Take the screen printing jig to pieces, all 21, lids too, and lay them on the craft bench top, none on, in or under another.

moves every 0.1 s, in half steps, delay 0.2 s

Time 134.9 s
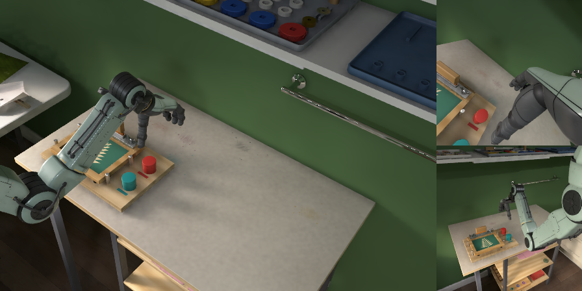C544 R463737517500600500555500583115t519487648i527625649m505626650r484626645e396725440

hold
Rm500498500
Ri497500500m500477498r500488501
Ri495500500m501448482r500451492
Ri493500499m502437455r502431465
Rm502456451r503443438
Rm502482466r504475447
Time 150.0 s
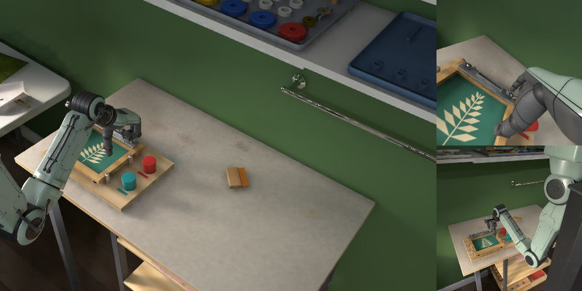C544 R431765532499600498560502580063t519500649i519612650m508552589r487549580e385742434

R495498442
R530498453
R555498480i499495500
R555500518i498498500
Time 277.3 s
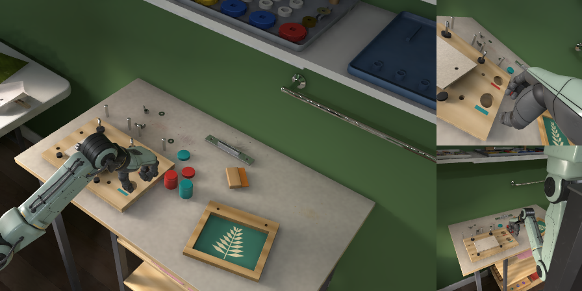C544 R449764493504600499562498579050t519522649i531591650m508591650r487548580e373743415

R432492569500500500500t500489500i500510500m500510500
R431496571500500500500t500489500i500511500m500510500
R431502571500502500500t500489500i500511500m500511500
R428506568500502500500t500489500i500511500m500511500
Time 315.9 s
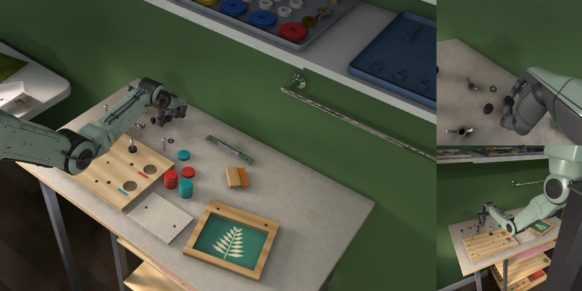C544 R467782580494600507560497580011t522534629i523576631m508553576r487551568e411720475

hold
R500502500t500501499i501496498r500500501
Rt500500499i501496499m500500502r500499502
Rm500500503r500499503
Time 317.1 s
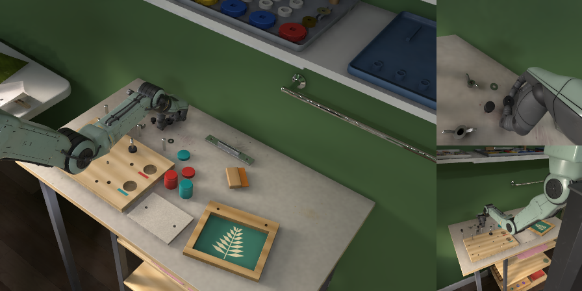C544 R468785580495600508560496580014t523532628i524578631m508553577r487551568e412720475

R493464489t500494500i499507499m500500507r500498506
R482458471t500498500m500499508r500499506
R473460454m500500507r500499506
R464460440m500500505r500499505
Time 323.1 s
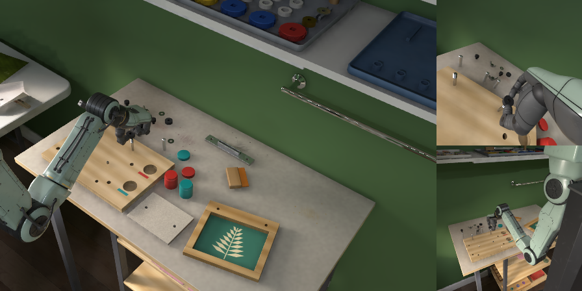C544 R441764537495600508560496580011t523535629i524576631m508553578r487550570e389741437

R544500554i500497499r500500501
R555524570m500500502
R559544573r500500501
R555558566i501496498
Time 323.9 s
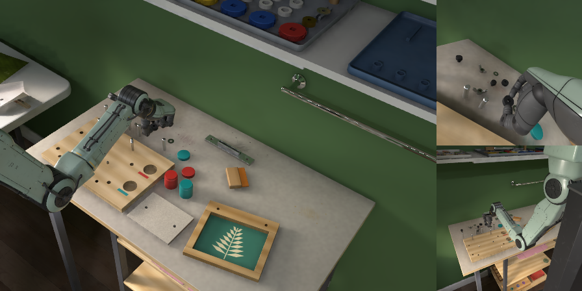C544 R458775558494600507560498580011t523535629i524576631m508553580r487550571e401733456

R499528502m500501498r500501498
R498516499t500502499i501495498
hold
R500502500t499500499i500497499m500499501r500499501
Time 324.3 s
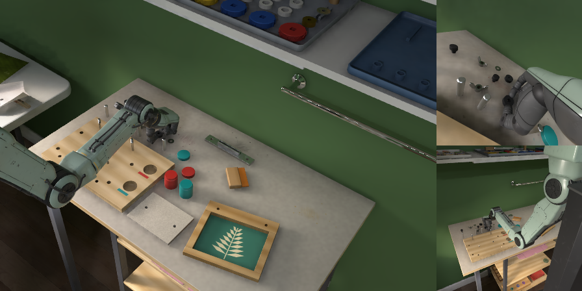C544 R460785561495600508560497580010t523535628i524576631m508554577r487552568e403733457

Rm500499503r500499503
Rm500499504r500499503
Rt500501500i500498499m500500502
R498500499i500499500m500500499r500500499
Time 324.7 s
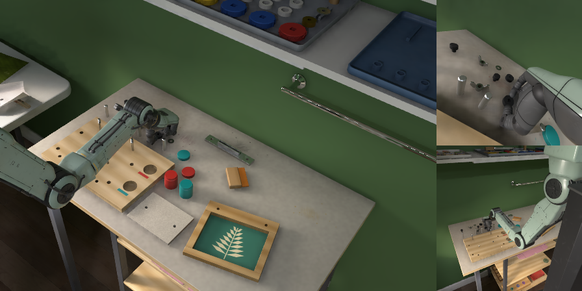C544 R460785561495600508560496580011t522534628i523576631m508553578r487551569e402733457

Rt501500500i500501500m500500497r500501498
Rt500499500
R499500502t500498500i500501500r500500499
R499498502
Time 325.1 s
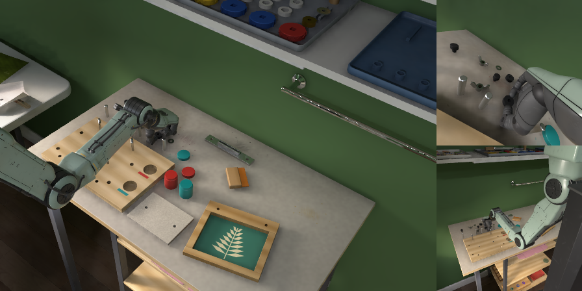C544 R460785561495600508560496580011t523534628i523577631m508553578r487551569e402733457

R500494500t500496500i500503500
R498474499t500493501i499508500m500500504r500499503
R498452499t500491500i499510499m500500507r500499506
R500428500t499492502i499509499m500499508r500498508
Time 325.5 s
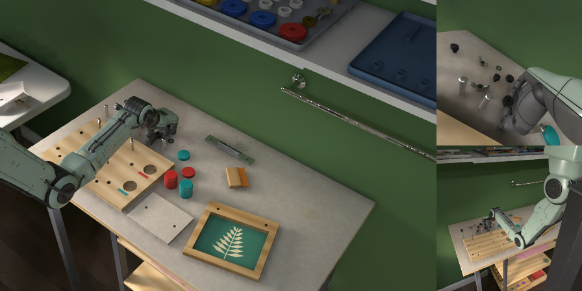C544 R460785561495600508560496580015t523532628i523578631m508553577r487551568e402733457

R500416500t499496500m500500507r500499506
R495422490t499499500m500500505r500499505
R486432477t500501499
R479432460m500500502
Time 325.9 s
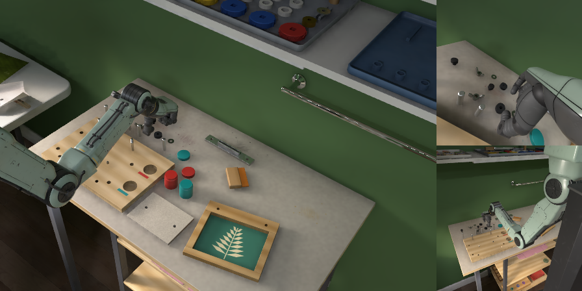C544 R460770561496600509560496580030t522522630i522589630m508552586r487549577e403732458

R472428449
R472436449
R475446459
R482466471
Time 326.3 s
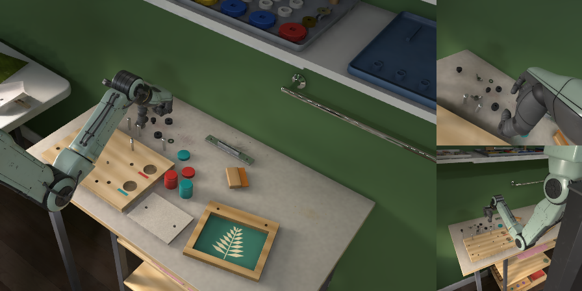C544 R455755553496600509560495580029t522523629i522590630m508552589r487548579e401734455

R490482484
R498492493
hold
R500500500
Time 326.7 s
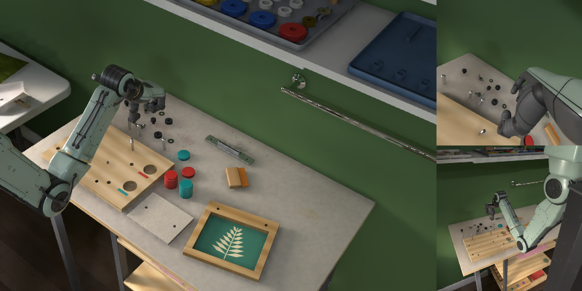C544 R451746546496600509560495580029t522523629i522590630m508552590r487548579e399735452

hold
hold
hold
hold
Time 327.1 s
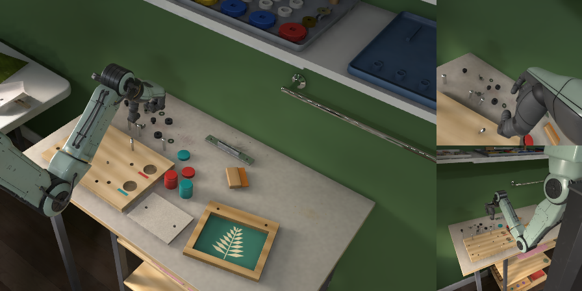C544 R451746546495600508560496580029t522523629i522590630m508552590r487548579e400735452

hold
hold
hold
hold
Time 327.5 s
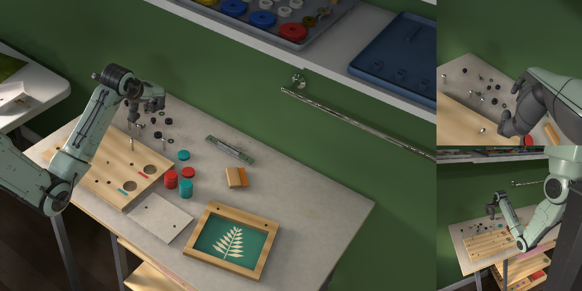C544 R451746546495600508560496580029t522523629i522590630m508552590r487548579e400735453

done
